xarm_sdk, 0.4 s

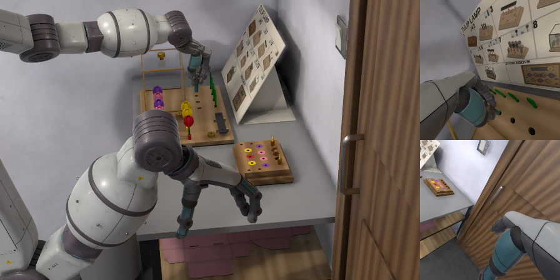R 469 -376 257, 0 0 -100, 100 0 0, 119, tips 21 -13 152, 30 130 154, 6 130 155. L 858 604 84, -9 13 -99, -84 -54 0, 2, tips 21 -47 152, 34 -68 154, 9 -70 154. Base. Camera 8 -1395 1068, 36 80 -49, 90 -42 -3
right.set_servo_cartesian([468.8, -376.5, 257.4, -180.0, 0.0, 90.0])
right.set_gripper_position(850)
right.move_thumb(21.3, -13.5, 151.9)
right.move_index(30.0, 129.6, 153.6)
right.move_middle(5.7, 130.2, 154.5)
left.set_servo_cartesian([857.8, 603.9, 84.3, 179.7, 8.8, -57.6])
left.set_gripper_position(12)
left.move_thumb(21.3, -47.1, 152.5)
left.move_index(34.2, -68.5, 154.3)
left.move_middle(9.1, -69.9, 154.1)
base.move(0.0, 0.0, 0.0)

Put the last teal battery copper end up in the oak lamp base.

right.set_servo_cartesian([468.5, -376.6, 257.3, -180.0, 0.0, 90.0])
left.set_servo_cartesian([842.2, 520.0, 119.7, 179.4, 8.3, -66.0])
left.set_gripper_position(0)
left.move_thumb(22.3, -58.1, 149.5)
left.move_index(32.2, -62.5, 152.3)
left.move_middle(8.8, -64.9, 151.9)
base.move(0.0, 0.1, 0.0)
